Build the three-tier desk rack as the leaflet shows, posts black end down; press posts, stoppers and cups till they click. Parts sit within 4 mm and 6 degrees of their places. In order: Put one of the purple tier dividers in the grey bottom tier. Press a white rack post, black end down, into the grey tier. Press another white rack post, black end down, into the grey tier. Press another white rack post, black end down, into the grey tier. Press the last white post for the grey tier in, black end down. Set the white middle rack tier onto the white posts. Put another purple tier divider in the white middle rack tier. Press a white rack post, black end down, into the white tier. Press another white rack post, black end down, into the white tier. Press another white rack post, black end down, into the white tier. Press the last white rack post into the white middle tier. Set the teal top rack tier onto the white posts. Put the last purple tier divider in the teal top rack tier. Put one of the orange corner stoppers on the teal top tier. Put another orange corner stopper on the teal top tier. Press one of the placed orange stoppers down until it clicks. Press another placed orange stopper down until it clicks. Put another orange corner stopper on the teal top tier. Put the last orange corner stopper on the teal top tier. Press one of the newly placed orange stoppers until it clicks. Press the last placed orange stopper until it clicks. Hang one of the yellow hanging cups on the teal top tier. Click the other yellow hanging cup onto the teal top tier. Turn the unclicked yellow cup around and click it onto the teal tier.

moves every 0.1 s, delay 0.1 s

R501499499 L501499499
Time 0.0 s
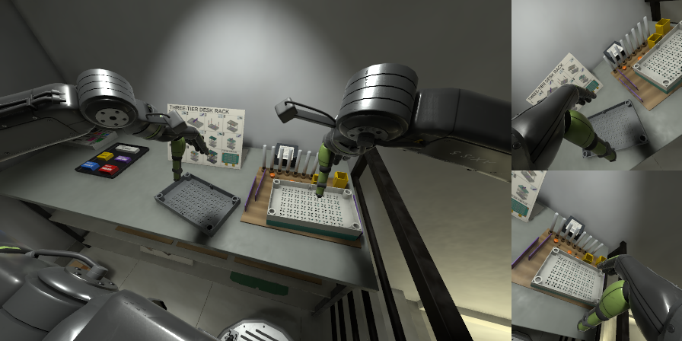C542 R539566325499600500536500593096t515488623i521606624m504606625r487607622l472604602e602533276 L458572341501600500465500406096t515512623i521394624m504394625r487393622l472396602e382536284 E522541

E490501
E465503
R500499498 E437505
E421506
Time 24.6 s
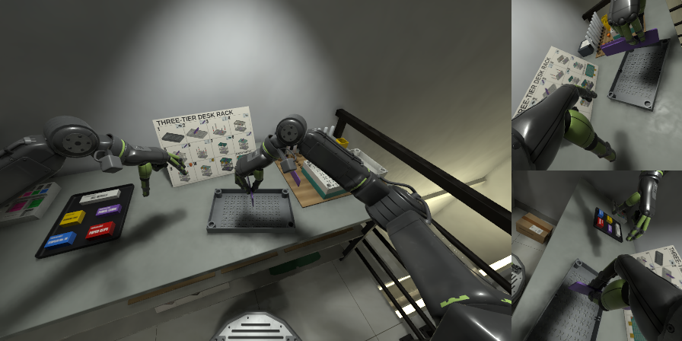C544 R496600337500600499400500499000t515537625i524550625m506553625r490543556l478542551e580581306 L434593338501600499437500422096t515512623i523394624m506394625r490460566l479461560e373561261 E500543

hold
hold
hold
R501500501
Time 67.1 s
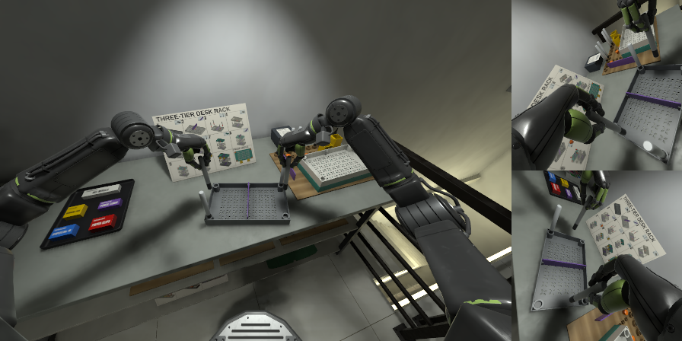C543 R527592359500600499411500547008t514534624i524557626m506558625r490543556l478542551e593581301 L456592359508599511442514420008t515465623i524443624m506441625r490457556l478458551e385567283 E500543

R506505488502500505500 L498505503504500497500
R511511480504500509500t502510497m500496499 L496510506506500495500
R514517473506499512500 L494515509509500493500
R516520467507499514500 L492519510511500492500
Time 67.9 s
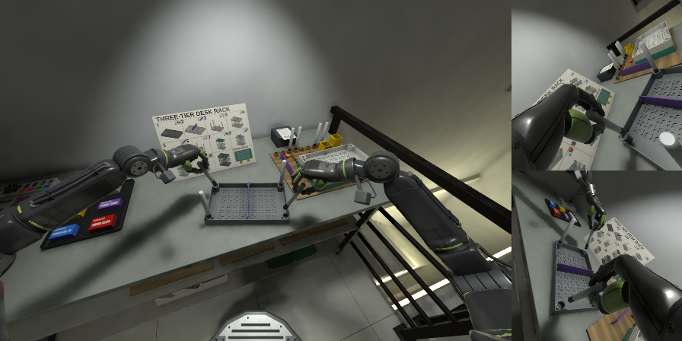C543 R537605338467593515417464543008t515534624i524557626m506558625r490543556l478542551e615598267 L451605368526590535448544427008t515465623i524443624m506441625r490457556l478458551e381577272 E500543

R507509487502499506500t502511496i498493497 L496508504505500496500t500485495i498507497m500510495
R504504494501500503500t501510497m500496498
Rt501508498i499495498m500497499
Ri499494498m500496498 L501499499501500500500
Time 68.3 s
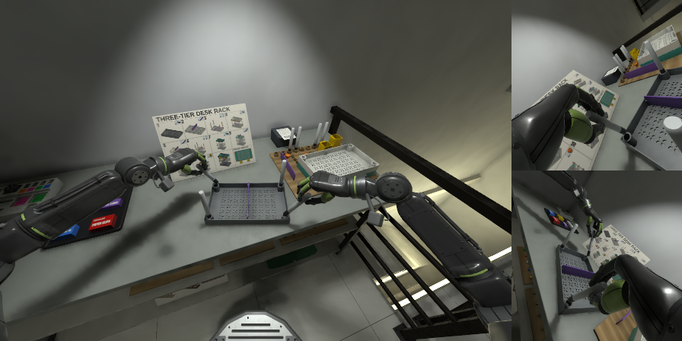C543 R539608335461591517419458541009t514534624i524557625m506558625r490543556l478542551e618599260 L450608369529587539449549429008t515466624i523444624m507442625r490457556l478458551e381578271 E500543

Rt502510497
hold
L500498499
hold
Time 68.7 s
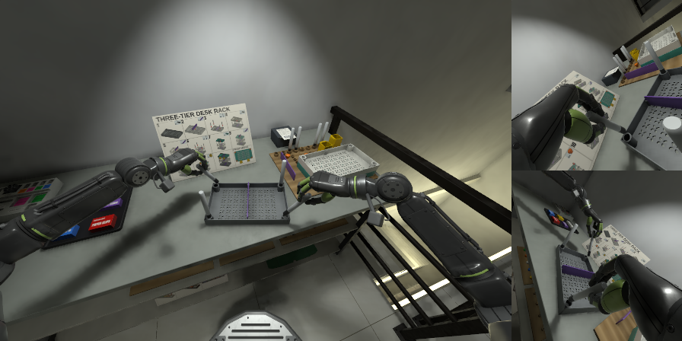C543 R539608335462591517419458541008t515534624i524557625m506558625r490543556l478542551e618599260 L450608369529587540449549429008t515466624i523444624m507442625r490457556l478458551e381578271 E500543

R499500499 Lt501483494
hold
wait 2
R500502499501500499500 L500504498498500502500
R500504498502501499500 L500509498497499503500
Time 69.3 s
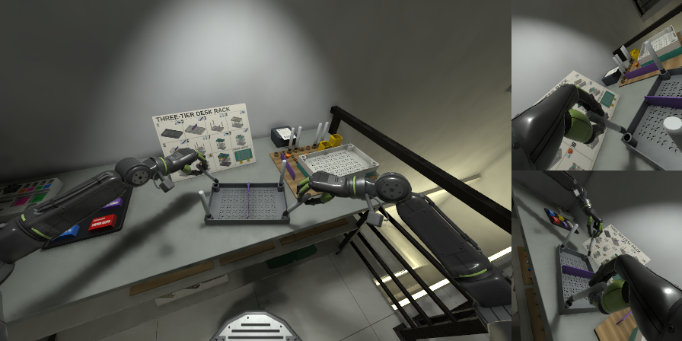C543 R539608335462591517419458541008t515534624i524557625m506558625r490543556l478542551e618599260 L450608369529587539449549429008t515466624i523444624m507442625r490457556l478458551e381578271 E500543

R500505498 L501508498
R501504499 L500505498
R503502498 L498501497
R504499496 L497500495
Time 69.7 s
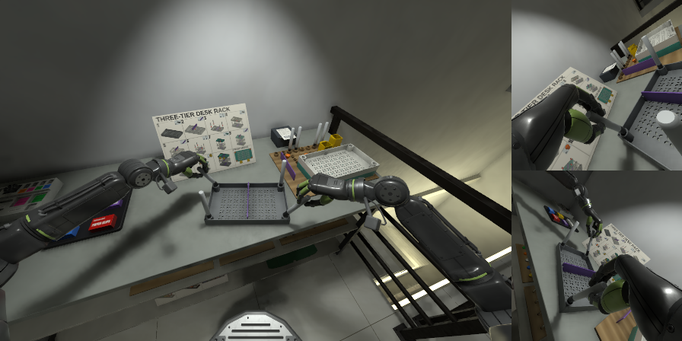C543 R539610334462591519419458541008t515534624i524557625m506558625r490543556l478542551e618600258 L450611368527589537449546428008t515466624i523444624m507442625r490457556l478458551e381579271 E500543

R505499496 L497499494
R503499497500500499500 L498499496499500501500
R495498502497500494500 L502498503494500504500
R487496507494500488500 L508497511490500508500
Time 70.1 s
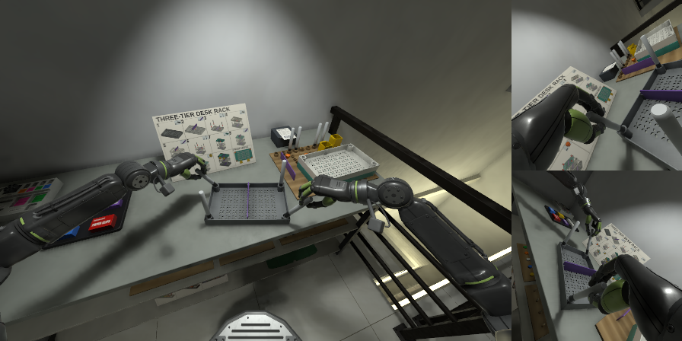C543 R540610333464591518419460542008t515534624i524557625m506558625r490543556l478542551e618599260 L449611367526590536448544427008t515466624i523444624m507442625r490457556l478458551e381578272 E500543

R482495510492500485500t501510497 L513497517487501510500
R480496510492500484500t501512496i498493497m500495498 L515497519485500511500
R478497511492500484500t501514495i498492497 L515497519485500512500
R479499511492500485500t502514495m500494497 L514499516487500511500
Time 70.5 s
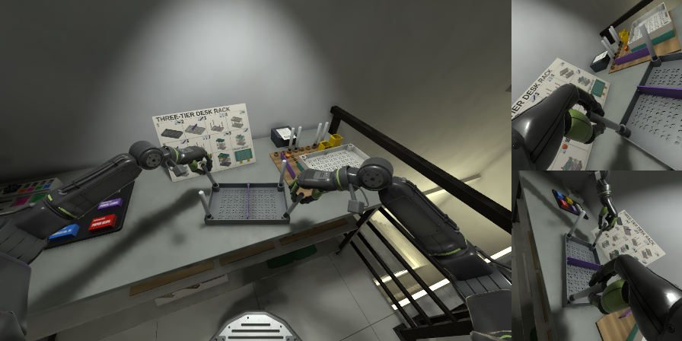C543 R533610337486599507412484545008t514534624i524557625m506558625r490543556l478542551e609596279 L454611374512598516443520420008t515466624i523444624m507442625r490457556l478458551e392576288 E500543

R486502506496500490500t502515495i498491497 L509502509492500506500
R495505500m500493497 L503505502
R499506497t502512496i498492497m500494497 L500506498
R500506498t502509497i499493498m500495498 L500507498t502482493i499506498
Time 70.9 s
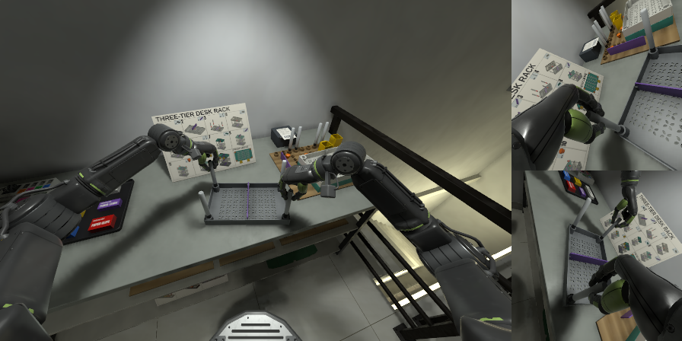C543 R528611339498600502411497546008t514535624i524557625m506558625r490543556l478542551e604595284 L457612377504600506442508419008t515466624i523444624m507442625r490457556l478458551e397575293 E500543

L500507499
Rt502512497
R500499499499500500500t502514496i498492497m500494498 L500503499t502481493i498507498m499511495
R500496499t502516495i498491497m500493497 L500498498t502480492i498508497
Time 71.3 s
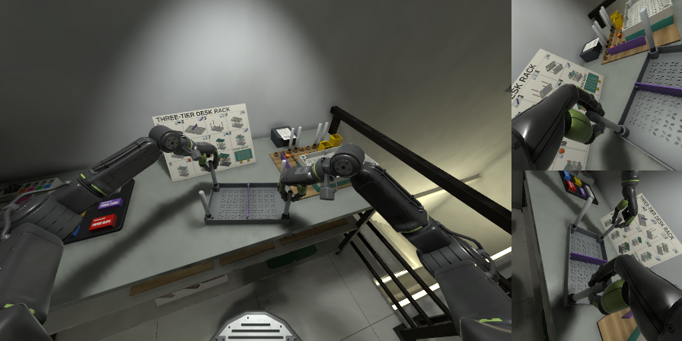C543 R528612340497600502411497545008t514534624i524557625m506558625r490543556l478542551e604595285 L457613378505600507442508419008t515465623i524444624m507442624r490457556l478458551e397575294 E500543

R500493499t502515495 L500495498m499512494
R500490499t502509497i498494498m500496498 L500492498
R500492498t502508498i498495498 L500491498t502480493m499511495
Rt502507498m500497499 Lt502481493i498507497
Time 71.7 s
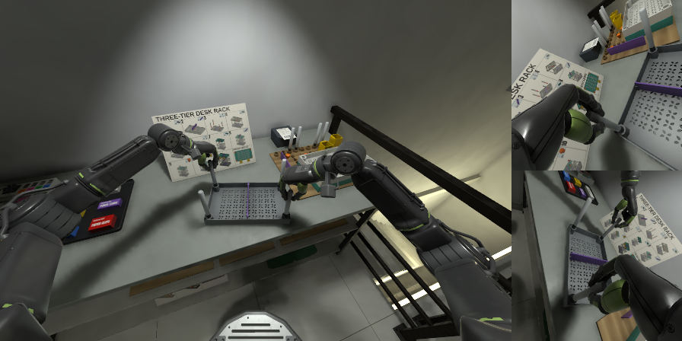C543 R528610339497600501411497546008t515534624i524557626m506558625r490543556l478542551e604594285 L457611377504600506442507419008t515466623i523444624m507442624r490457556l478458551e397574293 E500543

hold
Ri499495498 Lt502482494i499506498
Lm499510495
hold
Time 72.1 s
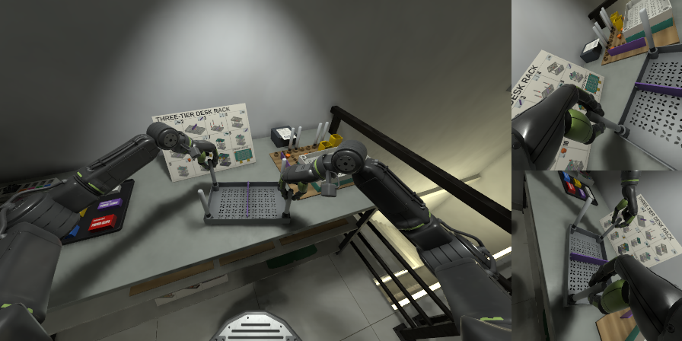C543 R528609339497600501411497546009t515534624i524557625m507559625r490543556l478542551e604594285 L456610377504600506442508419008t515466624i523444624m507442625r490457556l478458551e397574293 E500543

hold
Lt501483494
R500501499 L500501499t501484495
R499506499 L500505498i498506498
R499507499 L501506498m499509496
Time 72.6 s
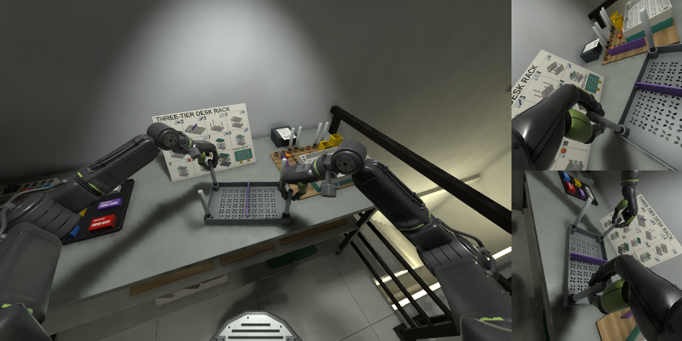C543 R528611339497600501411497546009t515534624i524557625m507558625r490543556l478542551e604595285 L456612377504600506442508419008t515466624i524444624m507442625r490457556l478458551e397574293 E500543

R499503499 Li499505498
Lt502485495
hold
Rt502509497 Lt502486495i499504498
Rt501504499i499498499m500498499 Lt501493498i499502499m499504498
Rt500501500i500501500m500501500 Lt499500500i500500501m500501500
Rt500498500i500502500m500502500 Lt500502500i500498500m500498500
Rt500496500i500504500m500505500 Lt500504500i500496500m501496500
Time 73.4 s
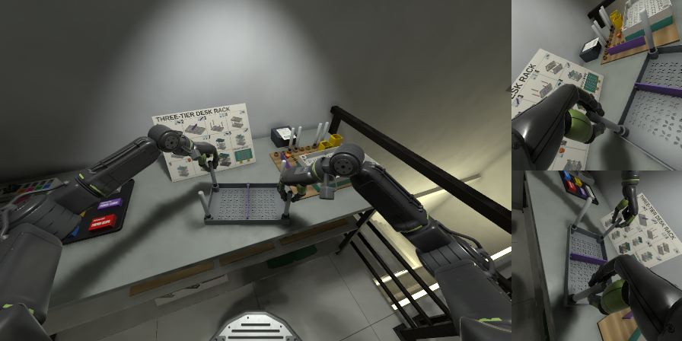C543 R528612339497600501411497546011t515532624i524557625m507559625r490543556l478542551e604595285 L457612377504600506442508419010t514467624i524443625m506441625r490457556l478458551e397575293 E500543

Rt500490500i501511500m500512500r500499502l500499501 Lt501510500i501488500m500489500r500501502l500501501
Rt501488500i500514500m500512500r500497503l501498505 Lt501511500i500487501m500486500r500503503l501502505
Rt500493500i499510500r500498506l500499503 Lt500508500m500491500r500502506l500501503
Rt500498500r500499504l501499506 Lt500503500m500497500r500501504l501501506
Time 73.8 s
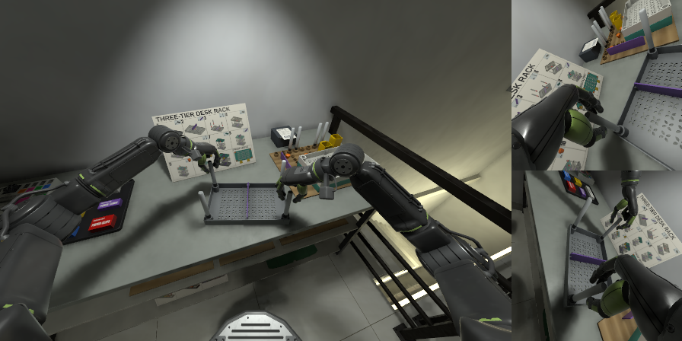C543 R528612339497600501411497546033t515522624i525570625m507571625r490541558l478540554e604595285 L457613377504600506442508419032t515477624i524431625m507428625r490459558l478460554e397575293 E500543

Rl500499504
Rr500500502 Li500499500r500500502l501501504
R500496499r500500502l500500502 L500496499r500500502e500495502
R500491499r500500502 L500491499r500500502
